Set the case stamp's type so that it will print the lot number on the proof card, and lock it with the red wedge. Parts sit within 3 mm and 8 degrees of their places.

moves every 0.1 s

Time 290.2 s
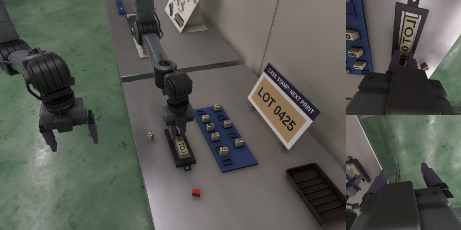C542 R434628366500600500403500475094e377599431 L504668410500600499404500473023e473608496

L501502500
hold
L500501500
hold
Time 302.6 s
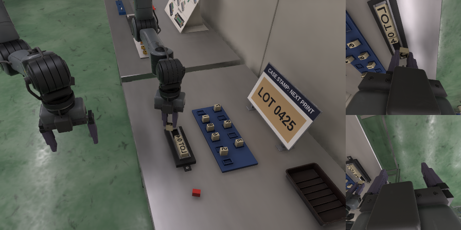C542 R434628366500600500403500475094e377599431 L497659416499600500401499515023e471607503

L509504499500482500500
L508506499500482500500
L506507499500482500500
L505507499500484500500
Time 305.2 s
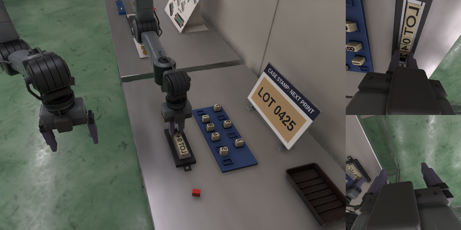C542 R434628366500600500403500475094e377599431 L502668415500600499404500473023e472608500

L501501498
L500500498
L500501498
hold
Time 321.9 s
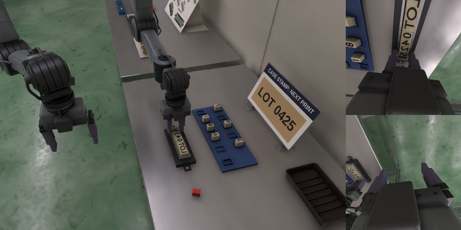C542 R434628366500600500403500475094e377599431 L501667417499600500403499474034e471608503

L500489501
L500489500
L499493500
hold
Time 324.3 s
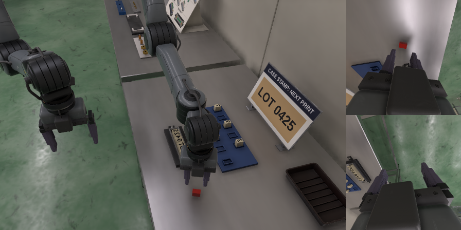C542 R434627366500600500403500475094e377599431 L516665360499600500401499513042e490591444

L501508496500503500500
hold
hold
hold
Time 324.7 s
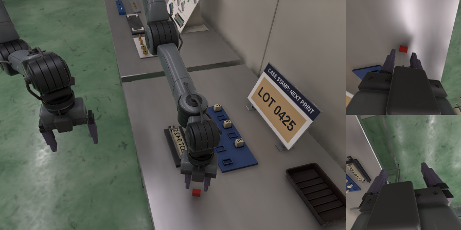C542 R434628366500600500403500475094e377599431 L517667359499600500401499515042e490589442

hold
L501505500499500500496
L501510501500500500493
L501512502
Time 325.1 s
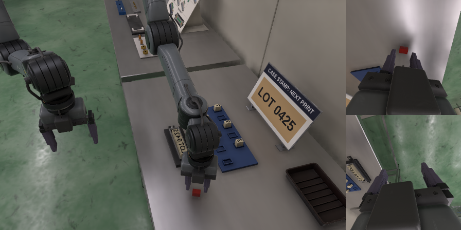C542 R434628366500600500403500475094e377599431 L517670359499600500401499515036e491589442

L501511500500500500492
L500509500
L500506500
L500503500
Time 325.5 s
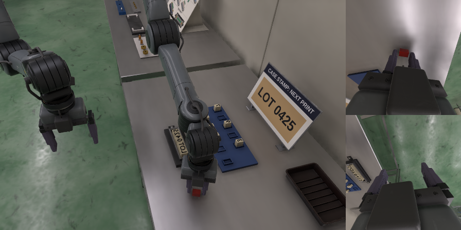C542 R434628366500600500403500475094e377599431 L517673359499600500401499515034e491587440

L500501500
hold
L500500500500500500492
L500500500
hold
L500500500500500500492
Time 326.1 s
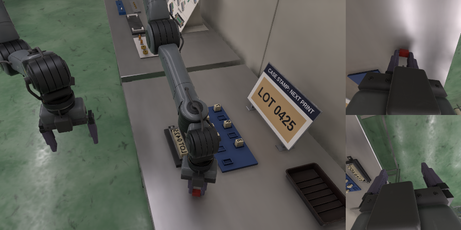C542 R434628366500600500403500475094e377599431 L517673359499600500401499515026e491587440

hold
L500500500500500500492
hold
L500500500500500500492
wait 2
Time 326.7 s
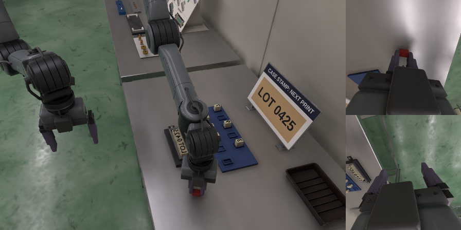C542 R434628366500600500403500475094e377599431 L517673359499600500401499515023e491587440

L500497500
L500494501
L500491501
L499487502
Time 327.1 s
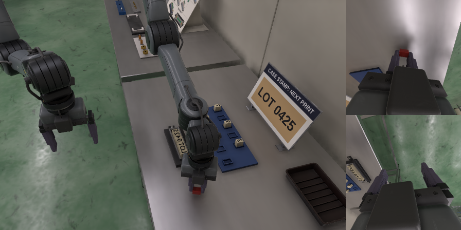C542 R434628366500600500403500475094e377599431 L517670359499600500401499515023e491589442

L498481505500498500500
L497477509500495500500
L496477517500494500500
L495478524500493500500
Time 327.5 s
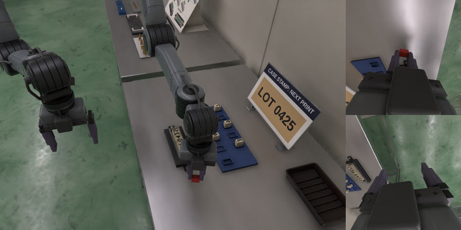C542 R434627366500600500403500475094e377599431 L516660365500600499400500508023e488595450

L494484529501493500500
L493489532501493501500
L491493533500493501500
L490497535501493500500
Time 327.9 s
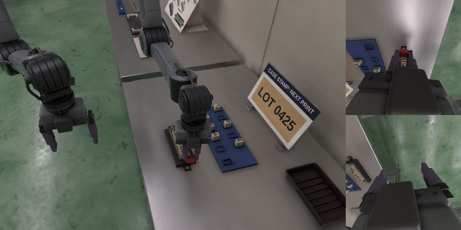C542 R434627366500600500403500475094e377599431 L513655377499600499400499499023e483602463

L490499536501493500500
L490498536500493500500
L490499536500493500500
L491501535501493500500
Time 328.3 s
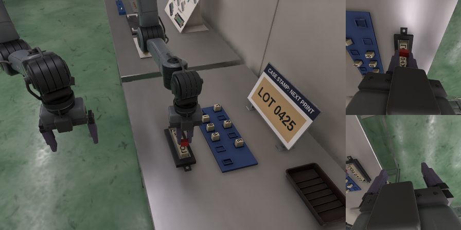C542 R434628366500600500403500475094e377599431 L508655395499600499401499487023e479607479

L492502533501493500500
L493501532501493500500
L492501532500493500500
L492501532500494500500
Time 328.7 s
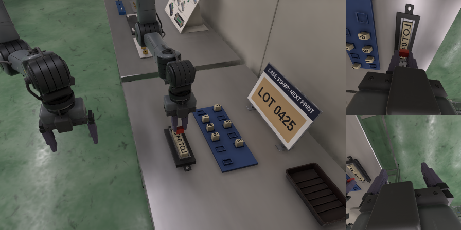C542 R434628366500600500403500475094e377599431 L504655409500600499403500476023e475608493

L491503532
L492505531501499500500
L494510524
L496514515
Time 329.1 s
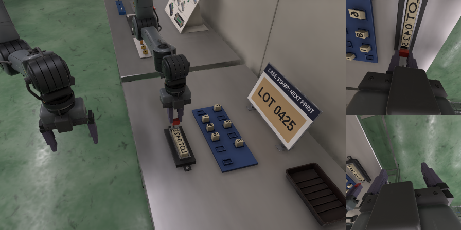C542 R434628366500600500403500475094e377599431 L501658421500600500403500474023e471607506

L497514507
L499513503
L500510501
L500505499
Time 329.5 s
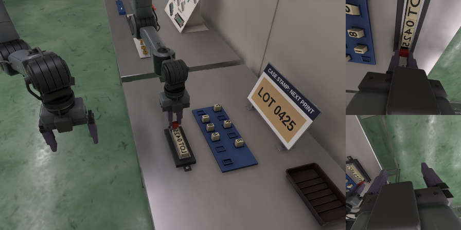C542 R434628366500600500403500475094e377599431 L501663423500600500403500474023e470607508

L499502499
L500502500
hold
hold
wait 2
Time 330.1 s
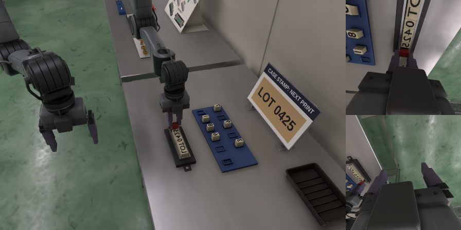C542 R434628366500600500403500475094e377599431 L501664423500600500403500474023e470607508

L499501499500499500500
L499502498
L500503498
L501504499
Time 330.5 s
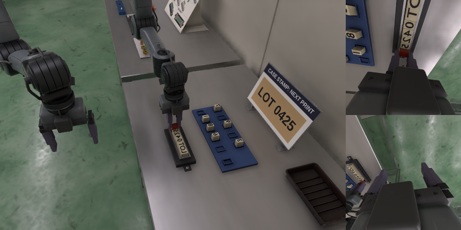C542 R434628366500600500403500475094e377599431 L500665422500600501404500473023e470607507

L500504499
L499505499
L499505500
L500504500
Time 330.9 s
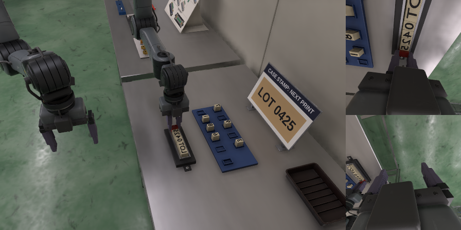C542 R434628366500600500403500475094e377599431 L500667422500600500404500473023e470607507

L500504500
L500504500
L501503499
hold
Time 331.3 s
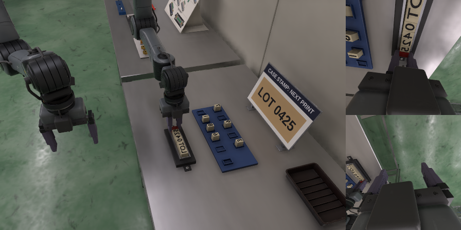C542 R434628366500600500403500475094e377599431 L500669422500600500404500473023e470607507

L500501500
L500501500
hold
hold
L500501500
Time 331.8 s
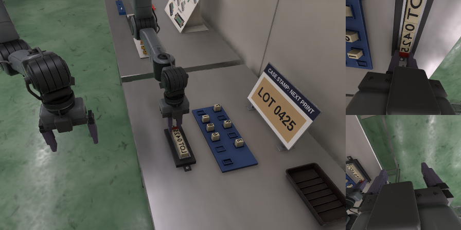C542 R434628366500600500403500475094e377599431 L500669422500600500404500473023e470607506

hold
L500501500
L500501500
L500501500
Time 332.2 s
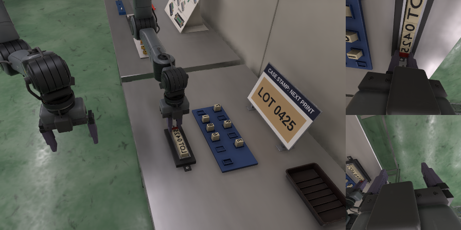C542 R434628366500600500403500475094e377599431 L500669422500600500404500473023e470607506

hold
L500502500
hold
L500503499
hold
L500500499
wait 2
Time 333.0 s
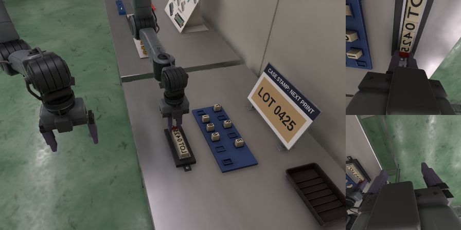C542 R434628366500600500403500475094e377599431 L500669422499600500404500473023e469607507

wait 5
L500499499
hold
hold
hold
L500499501
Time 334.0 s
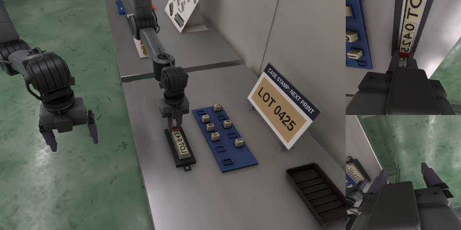C542 R434628366500600500403500475094e377599431 L500669422500600500404500473023e470607507

hold
hold
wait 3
L501501500
hold
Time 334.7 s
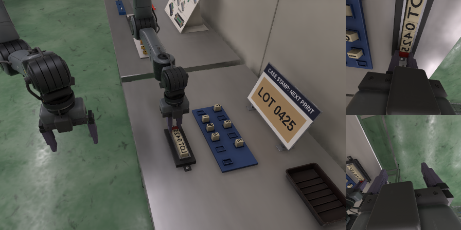C542 R434628366500600500403500475094e377599431 L500669422499600500404500473023e470607507

L501501500
L500501500
L500501500
L500501500
L500501500
L500502500
hold
L500503500
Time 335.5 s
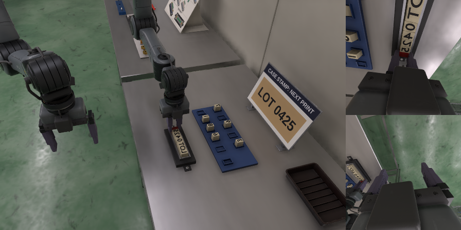C542 R434628366500600500403500475094e377599431 L500669422500600500404500473023e470607507

L500504500
hold
hold
L500505500
L500506500
L500500500
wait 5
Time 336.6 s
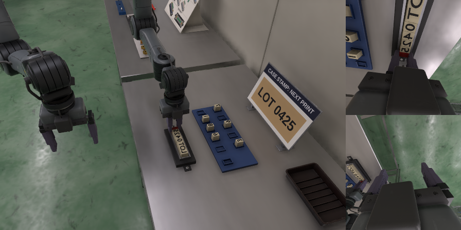C542 R434627366500600500403500475094e377599431 L500669422500600500404500473023e470607507

hold
L499500501
hold
L499498501
L499497501
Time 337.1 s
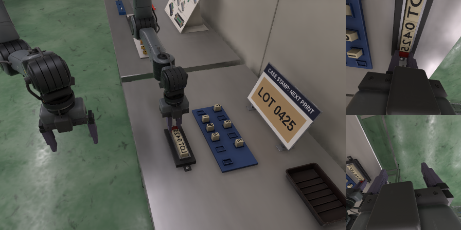C542 R434628366500600500403500475094e377599431 L500669422500600500404500473023e470607507

L499497501
L499497501
L500496501
L500497500
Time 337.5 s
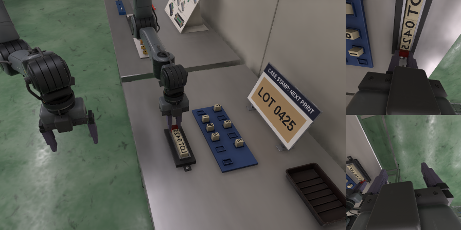C542 R434628366500600500403500475094e377599431 L500667423500600500404500473023e470607508

L500498500
hold
L500500500
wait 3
L500501499
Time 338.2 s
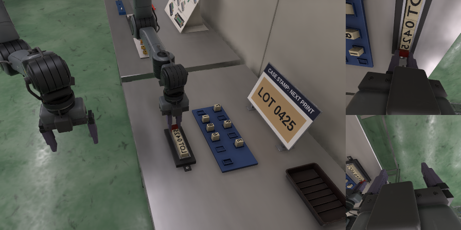C542 R434628366500600500403500475094e377599431 L500667423500600500404500473023e470607508

L500502499
L500503500
L500503500
L501503500
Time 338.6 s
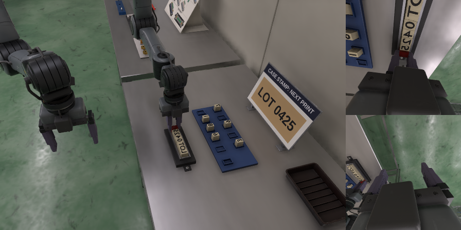C542 R434628366500600500403500475094e377599431 L500668422500600500404500473023e470607507

L501502500
L500502500
hold
L500501501
L500501501
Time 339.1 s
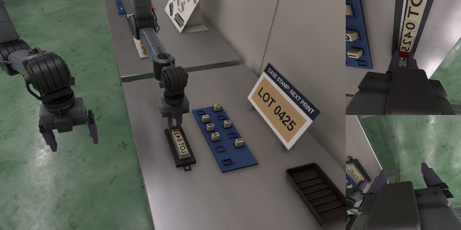C542 R434628366500600500403500475094e377599431 L500669422500600500404500473023e469607507

L499502501
L500502500
hold
L500501501
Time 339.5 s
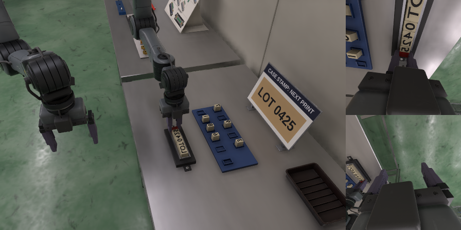C542 R434627366500600500403500475094e377599431 L500669422500600500404500473023e469607507

L500502501500500500500
hold
hold
L501503500
hold
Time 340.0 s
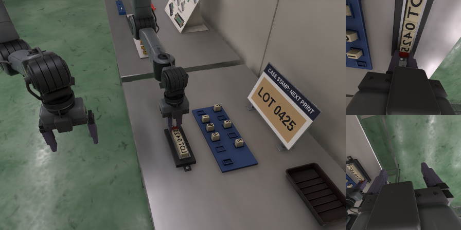C542 R434628366500600500403500475094e377599431 L500669422499600500404499473023e469607507

hold
L501504500
hold
L500500500
hold
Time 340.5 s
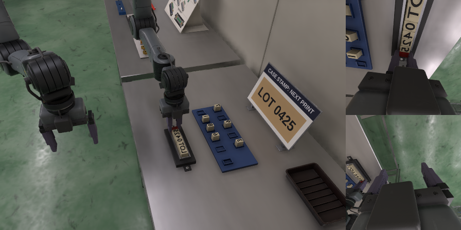C542 R434628366500600500403500475094e377599431 L500669422499600500404500473023e469607507

hold
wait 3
L501500500500500500515
hold
hold
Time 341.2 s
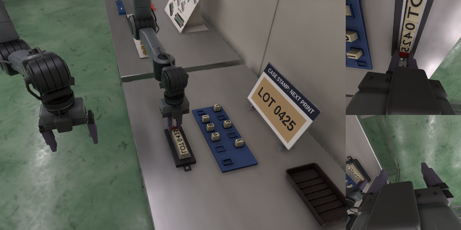C542 R434627366500600500403500475094e377599431 L500669422499600500404499473030e469607507

hold
L500500500
hold
L500499500
L500496500
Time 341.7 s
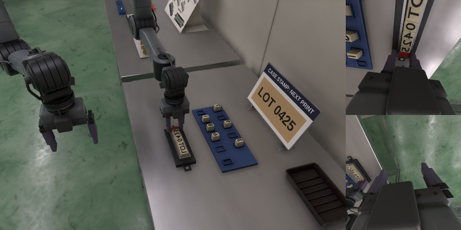C542 R434628366500600500403500475094e377599431 L500669422499600500404500473038e469607507

L500492500
L499485501
L499478501500500500506
L499473501
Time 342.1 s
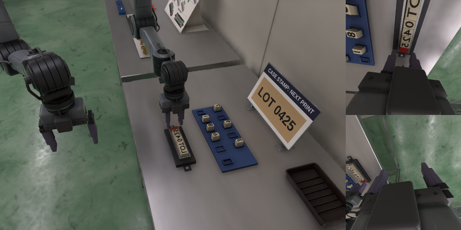C542 R434628366500600500403500475094e377599431 L500664422499600500404500473038e470607508

L500469502500500500517
L500475506
L499488506
hold
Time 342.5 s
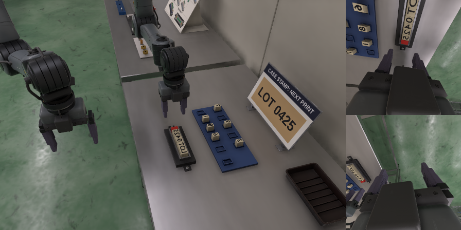C542 R434628366500600500403500475094e377599431 L500653424500600500404500473055e471606510

hold
hold
hold
hold
hold
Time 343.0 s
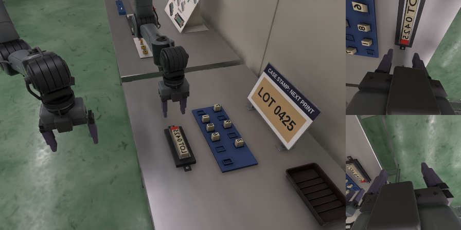C542 R434628366500600500403500475094e377599431 L500653424500600500404500473055e471606509

R500498500 L501498500e497498499
R500493500e500493500 L500493500e497493499
R500486500e500486500 L500487499e499486499
R500480500e500481500 L500480499e500481499
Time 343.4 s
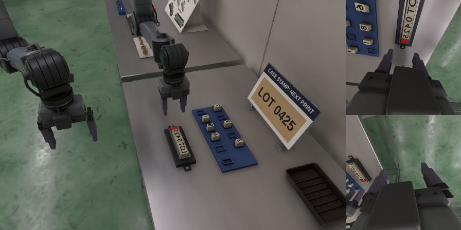C542 R434625366500600500403500475094e377596431 L500650424500600500404500473055e470603509

R500475500e501479499 L500475500e500479500
R500476500e501479499 L500476501e500480500
R500479500e500480499 L500479501e500480500
R500480500e500480500 L500480500e500480500
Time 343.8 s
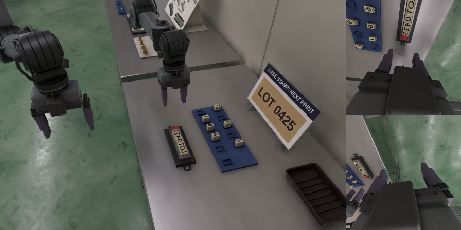C542 R434614366500600500403500475094e377587431 L500639424500600500404500473055e470594509

R500480500e500480500 L500480500e500480500
R500481500e500480500 L500481500e500480500
R500480500e500480500 L500480500e500480500
R500481500e500480500 L500481500e500480500
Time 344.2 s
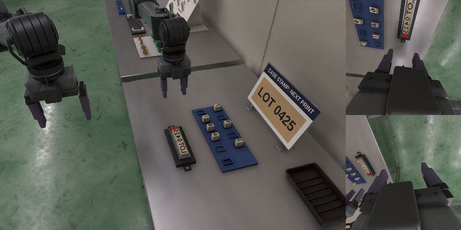C542 R434605366500600500403500475094e377578431 L500630424500600500404500473055e470585509

R500481500e500480500 L500481500e500480500
R500484500e500481501 L500484500e500480500
R500489500e499484502 L500489500e499483500
hold
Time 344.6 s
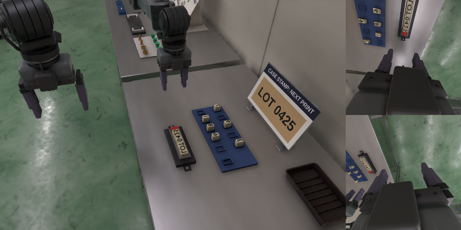C542 R434598366500600500403500475094e377570431 L500623424500600500404500473055e470577509

hold
hold
hold
hold
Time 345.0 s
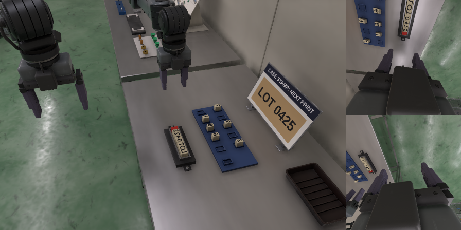C542 R434598366500600500403500475094e377569431 L500623424500600500404500473055e470577509

hold
hold
hold
hold
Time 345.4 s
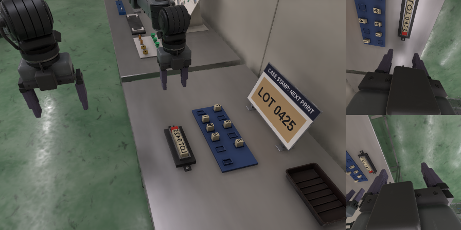C542 R434598366500600500403500475094e377569431 L500623424500600500404500473055e470577509

hold
hold
hold
hold
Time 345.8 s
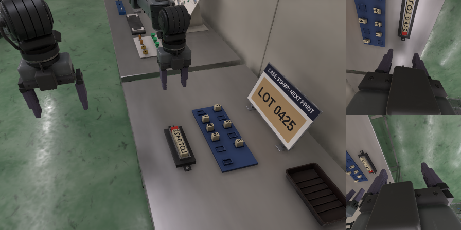C542 R434598366500600500403500475094e377569431 L500623424500600500404500473055e470577509

done
